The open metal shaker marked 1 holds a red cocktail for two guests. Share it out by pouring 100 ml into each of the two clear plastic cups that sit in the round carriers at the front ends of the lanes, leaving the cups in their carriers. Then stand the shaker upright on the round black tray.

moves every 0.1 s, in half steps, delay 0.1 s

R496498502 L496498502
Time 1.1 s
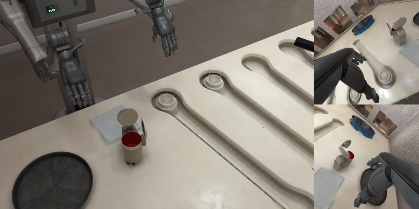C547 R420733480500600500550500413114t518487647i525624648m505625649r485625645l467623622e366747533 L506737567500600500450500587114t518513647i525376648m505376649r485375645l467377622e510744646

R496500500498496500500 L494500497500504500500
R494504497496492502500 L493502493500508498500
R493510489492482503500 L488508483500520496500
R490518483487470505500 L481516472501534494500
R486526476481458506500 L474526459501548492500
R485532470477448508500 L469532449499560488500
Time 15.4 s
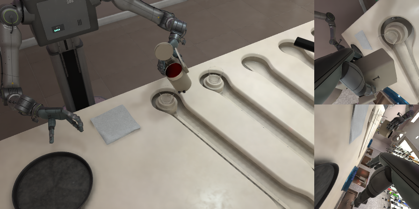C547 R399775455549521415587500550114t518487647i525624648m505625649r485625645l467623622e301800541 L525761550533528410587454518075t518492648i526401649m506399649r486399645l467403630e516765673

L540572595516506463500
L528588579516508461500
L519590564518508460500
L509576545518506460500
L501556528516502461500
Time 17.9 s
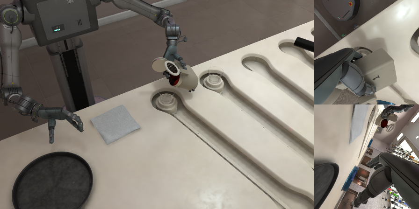C547 R399775455548521415587500550114t518487647i525624648m505625649r485625645l467623622e301800541 L532784569542528414554416499075t518492648i525400649m505399649r486399645l467403630e510769691

L486488499511498473500
L486488499511500473500
L490486499509500475500
L490486499508500479500
L490486499508498481500
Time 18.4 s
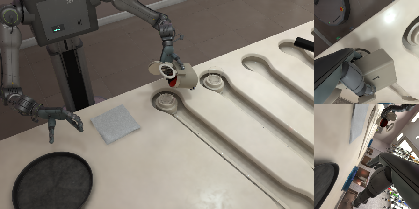C547 R399775455548521415587500550114t518487647i525624648m505625649r485625645l467623622e301800541 L530783568547526415539408493074t517492648i525400649m505399649r486399645l467403630e507775685

L490486499506498485500
L490486499505498486500t498467496m501513498
L492488499503500490500
L494490499503500492500
hold
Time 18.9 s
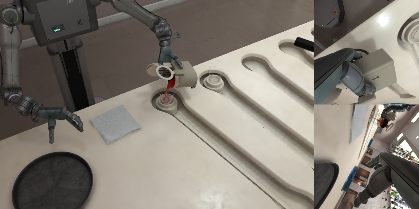C547 R399775455548521415587500550114t518487647i525624648m505625649r485625645l467623622e301800541 L530781568550525417530405490074t517492648i525400649m505399649r486399645l467403630e505779680

hold
hold
Lt499467496r500506499
hold
hold
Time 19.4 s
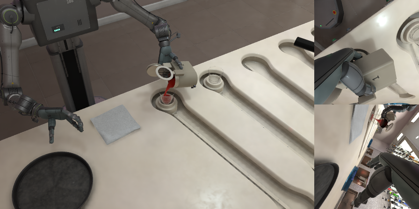C547 R399775455548521415587500550114t518487647i525624648m505625649r485625645l467623622e301800541 L530781568550525417529405489074t517492648i525400649m505399649r486398645l467403630e504780679

hold
hold
Lt500467496
hold
hold
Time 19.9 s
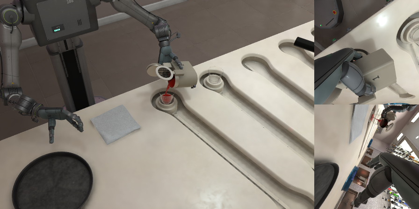C547 R399775455548521415587500550114t518487647i525624648m505625649r485625645l467623622e301800541 L530781568550525417529405489074t518492648i525400649m505399649r486398644l467403630e504780679

hold
L496494504500500498500
hold
L494492501
L494492501500500498500
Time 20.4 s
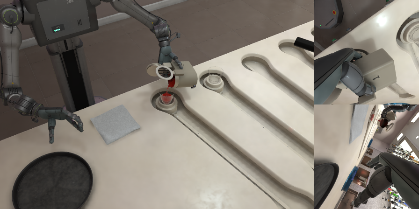C547 R399775455548521415587500550114t518487647i525624648m505625649r485625645l467623622e301800541 L530781568550525417529405489074t518492648i525400649m505399649r486399644l467403630e504780679

hold
L496494502
Lt501467496m500513498
hold
hold
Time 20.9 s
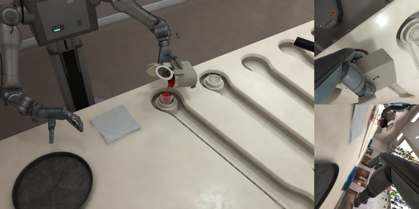C547 R399775455548521415587500550114t518487647i525624648m505625649r485625645l467623622e301800541 L529781568550525417529405489074t519491648i525400649m505399649r486399644l467403630e504781679

hold
hold
L496492502500500498500
hold
hold
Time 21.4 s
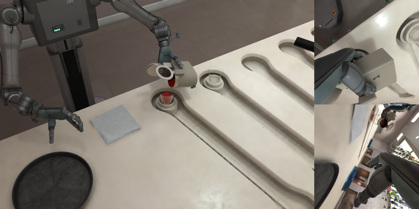C547 R399775455548521415587500550114t518487647i525624648m505625649r485625645l467623622e301800541 L529781568550525417528405489074t519491648i525400649m505399649r486399644l467403630e504781679

hold
L496494502
hold
L496494502500500498500t498468496r501506500
hold
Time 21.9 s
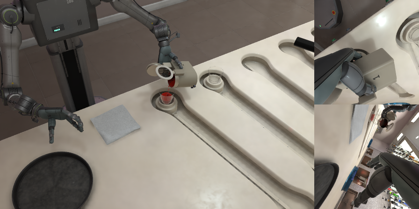C547 R399775455548521415587500550114t518487647i525624648m505625649r485625645l467623622e301800541 L529781568550524417528405489074t519491648i525400649m505399649r486399644l467403630e504781679

L496492502500500496500
hold
hold
hold
L496494502500500502500
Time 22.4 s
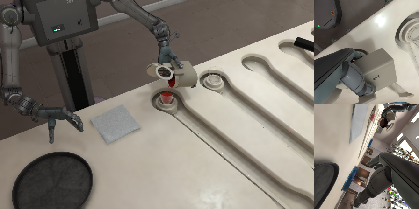C547 R399775455548521415587500550114t518487647i525624648m505625649r485625645l467623622e301800541 L529781568551524417527404489074t519491648i525400649m505399649r486399645l467403630e503781678

L498496502500500504500
L500500504497500512500
L504504504492500519500
L507504507490500523500
L507504507489500527500
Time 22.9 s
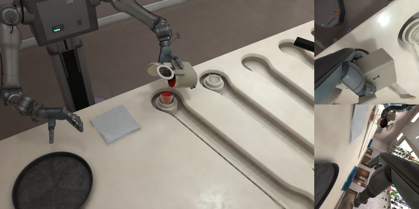C547 R399775455549521415587500550114t518487647i525624648m505625649r485625645l467623622e301800541 L530782568549526417534406491074t519491648i525400649m505399649r486399645l467403630e505779680

L505500507489500525500
L503498506492500519500
L500496504495500512500
L498496504497502506500
hold
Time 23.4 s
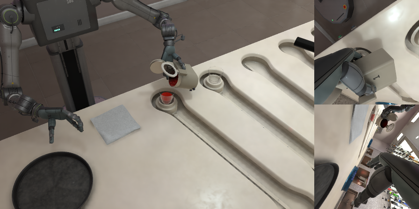C547 R399775455549521415587500550114t518487647i525624648m505625649r485625645l467623622e301800541 L531783568545527415547412496074t519491648i525400649m505399649r486399645l467403630e508773687

hold
hold
hold
hold
hold
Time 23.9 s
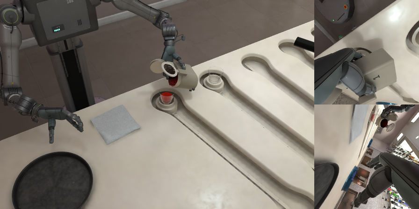C547 R399775455548521415587500550114t518487647i525624648m505625649r485625645l467623622e301800541 L531784568544528415547412496074t519491648i525400649m505399649r486399645l467403630e508773688

hold
hold
hold
hold
hold
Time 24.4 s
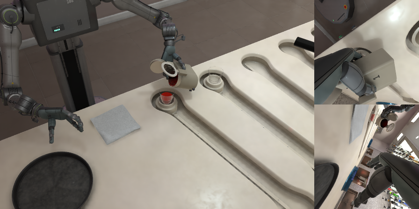C547 R399775455548521415587500550114t518487647i525624648m505625649r485625645l467623622e301800541 L531784568544527415547412496074t519491648i525400649m505399649r486399645l467403630e508773688

hold
L494484501500498500500t497468495i499522497r500506500
L492474501498496502500
L486454501497494506500
L481434504497490508500
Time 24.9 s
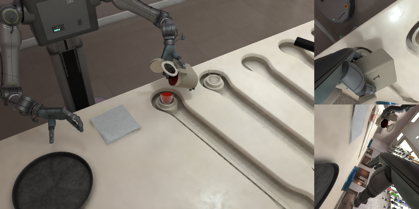C547 R399775455548521415587500550114t518487647i525624648m505625649r485625645l467623622e301800541 L531782568545527415548412497074t519491648i525400649m505399649r486399645l467403630e509772687

L488414515495482510500
L503406530495476512500
L533416552493468509500
L557434568495462506500
L578456581496460504500
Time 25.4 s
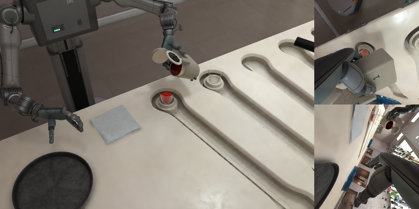C547 R399775455549521415587500550114t518487647i525624648m505625649r485625645l467623622e301800541 L533767574556528422554416508074t519491648i525400649m505399649r486399645l467403630e517758691

L588468584498460502500
L594478586498460500500
L596484584500460500500
L598488583500460498500
L598492583500460498500
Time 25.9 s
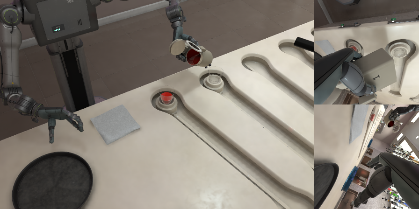C547 R399775455549521415587500550114t518487647i525624648m505625649r485625645l467623622e301800541 L553763591575529440551417524074t519491648i525400649m505399649r486399645l467403630e520732708

L598498583502460498500
L598504581502462496500
L596518578504462496500
L591536576509466495500
L574558564513472493500
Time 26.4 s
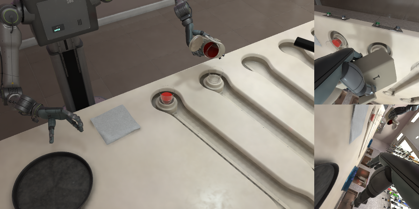C547 R399775455549521415587500550114t518487647i525624648m505625649r485625645l467623622e301800541 L574765607588528462542417536074t519491648i525400649m505399649r486399645l467403630e519718714

L553576552515480493500
L532578538515488493500
L519570526513492493500
L510550517511496495500
L503532510508496497500
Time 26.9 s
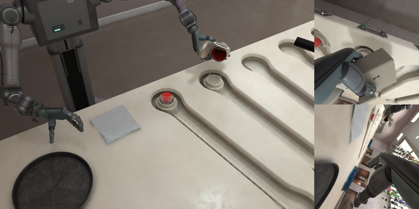C547 R399775455548521415587500550114t518487647i525624648m505625649r485625645l467623622e301800540 L585781617593527475534412532074t519491648i525400649m505399649r486399645l467403630e516737713

L499514506t496468496m501513498
hold
hold
hold
hold
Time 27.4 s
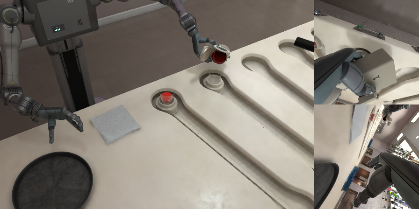C547 R399775455548521415587500550114t518487647i525624648m505625649r485625645l467623622e301800541 L586783617593527477533411531074t518491648i525400649m505399649r486399645l467403630e515741712

hold
hold
hold
hold
hold
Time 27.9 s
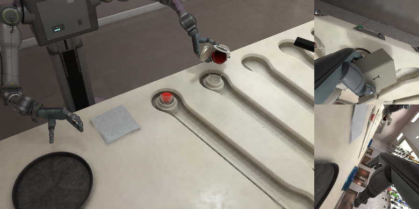C547 R399775455548521415587500550114t518487647i525624648m505625649r485625645l467623622e301800541 L586783617593527477533411531074t518491648i525400649m505399649r486399645l467403630e515741712

L494492499508500497500
L492488495519500494500
L491486491525500491500
L491482491527500489500
L491482491527500489500
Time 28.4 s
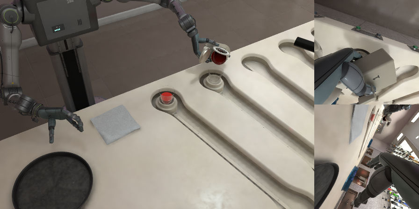C547 R399775455548521415587500550114t518487647i525624648m505625649r485625645l467623622e301800541 L585783616594526480530407520074t518491648i525400649m505399649r486399645l467403630e516746707

L493480491525500491500
L493482491523500490500t499468496m500513498
L493484493521498492500
L493486493517498492500
L492488495515498493500
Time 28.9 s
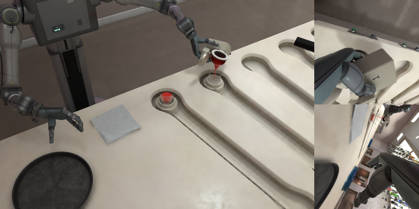C547 R399775455548521415587500550114t518487647i525624648m505625649r485625645l467623622e301800541 L585781615596524483525403506074t517491648i525400649m505399649r486399645l467403630e516753701

L492488495511500495500
hold
hold
hold
Lt501468496
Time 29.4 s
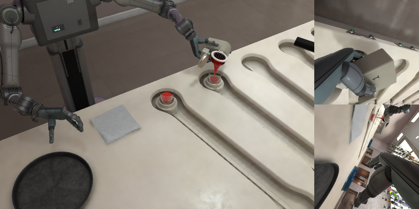C547 R399775455548521415587500550114t518487647i525624648m505625649r485625645l467623622e301800541 L584780614596522485522403501074t517491648i525400649m505399649r486399645l467403630e515757696

hold
hold
hold
hold
hold
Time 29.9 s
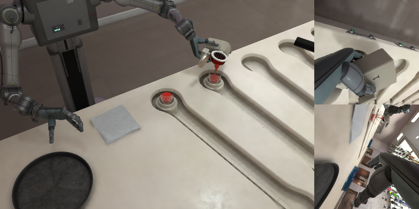C547 R399775455548521415587500550114t518487647i525624648m505625649r485625645l467623622e301800541 L584780614596522485522403501074t518491648i525400649m505399649r486399645l467403630e515757696

hold
hold
L496494502502500500500
hold
hold
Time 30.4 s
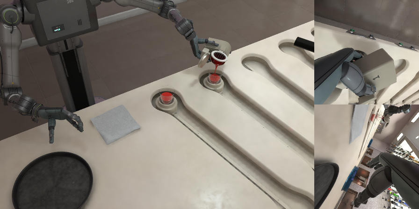C547 R399775455548521415587500550114t518487647i525624648m505625649r485625645l467623622e301800541 L584780614596522485523403501074t518491648i525400649m505399649r486399645l467403630e515757696

L496492500
hold
L496492502
hold
hold
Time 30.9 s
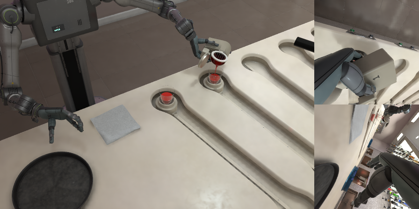C547 R399775455548521415587500550114t518487647i525624648m505625649r485625645l467623622e301800541 L584780614596522485523403500074t518491648i525400649m505399649r486399645l467403630e515757696

hold
L496492500502500498500
hold
L494492499502500498500
hold
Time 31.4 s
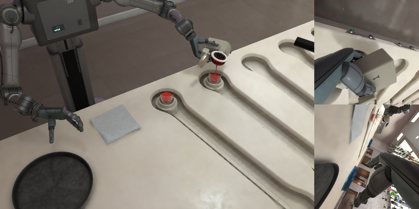C547 R399775455548521415587500550114t518487647i525624648m505625649r485625645l467623622e301800541 L584779614596522485522402500074t518491648i525400649m505399649r486399645l467403630e515757695

hold
Lt502468496
hold
hold
hold
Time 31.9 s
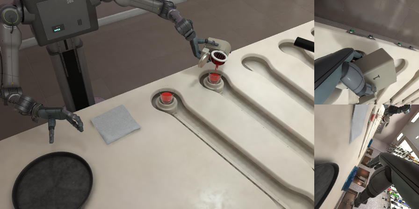C547 R399775455548521415587500550114t518487647i525624648m505625649r485625645l467623622e301800541 L584779614596522485522402499074t519491648i525400649m505399649r486399645l467403630e515758695

L496494502502500498500
L496492500504500498500
hold
hold
Lt499467496
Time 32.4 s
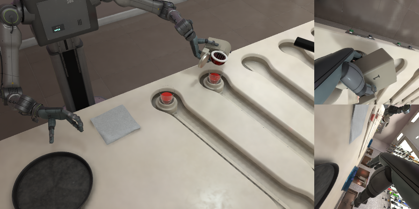C547 R399775455548521415587500550114t518487647i525624648m505625649r485625645l467623622e301800541 L584779614597521485521402498074t519491648i525400649m505399649r486399645l467403630e515758694

hold
L496496504498500502500
L497498506494500503500
L499500508485500505500
L499502512477500508500
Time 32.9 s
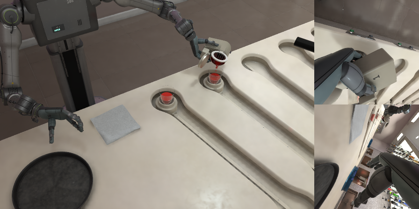C547 R399775455549521415587500550114t518487647i525624648m505625649r485625645l467623622e301800541 L584780614596522485523403501074t519491648i525400649m505399649r486399645l467403630e515757696

L499504514473500509500
L499504514473500509500
L499504510477500510500
L499502508481500506500
hold
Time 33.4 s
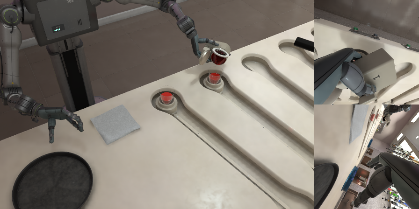C547 R399775455549521415587500550114t518487647i525624648m505625649r485625645l467623622e301800541 L585782616595525482528405516074t519491648i525400649m505399649r486399645l467403630e516750704

L496496504
L496494502498502502500
hold
hold
hold
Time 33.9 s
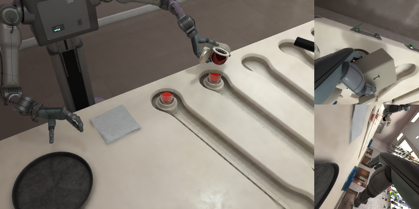C547 R399775455548521415587500550114t518487647i525624648m505625649r485625645l467623622e301800541 L585782616595526480529406519074t519491648i525400649m505399649r486399645l467403630e516747707

hold
hold
hold
hold
hold
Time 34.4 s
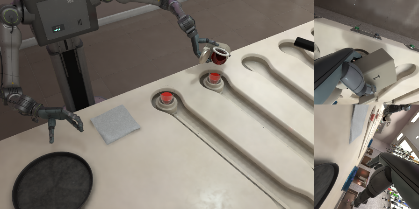C547 R399775455549521415587500550114t518487647i525624648m505625649r485625645l467623622e301800541 L585782616595526480530406519074t519491648i525400649m505399649r486399645l467403630e516747707

Lt498468496
hold
hold
L499486494498500500500
L505474486496502502500
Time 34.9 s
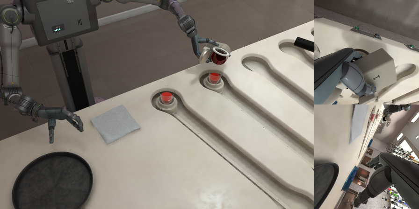C547 R399775455548521415587500550114t518487647i525624648m505625649r485625645l467623622e301800541 L585782616595526480530406519074t519491648i525400649m505399649r486399645l467403630e516747707

L515454467490504503500
L525436450485504505500
L532418429479506508500
L531408413473508511500
L515412397469510513500
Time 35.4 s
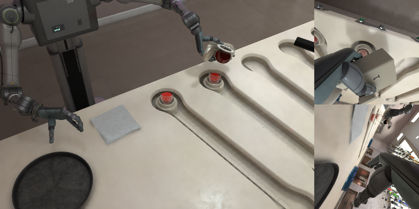C547 R399775455548521415587500550114t518487647i525624648m505625649r485625645l467623622e301800541 L590773607593527475533410527074t519491648i525400649m505399649r486399645l467403630e519744702

L492426387462510514500
L464444378460510516500
L445458376460510518500
L430472376460510518500
L422480377462510518500
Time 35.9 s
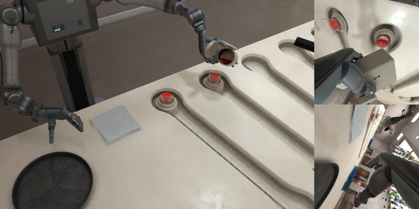C547 R399775455548521415587500550114t518487647i525624648m505625649r485625645l467623622e301800541 L585761581587530461546425548074t519491648i525400649m505399649r486399645l467403630e523747686

L418488379462510518500
L414492380462510518500
L412494382464510518500
L410496384466510519500
L410498384468510517500
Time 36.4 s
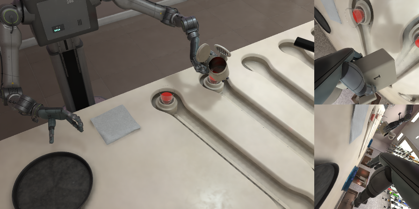C547 R399775455548521415587500550114t518487647i525624648m505625649r485625645l467623622e301800541 L571761558581529450557444560074t519491648i525400649m505399649r486399645l467403630e520758674

L410498384468510517500t497467496i500521498
L408500384470508517500
L407500386472508515500
L405504386474510515500
L405506388476510514500
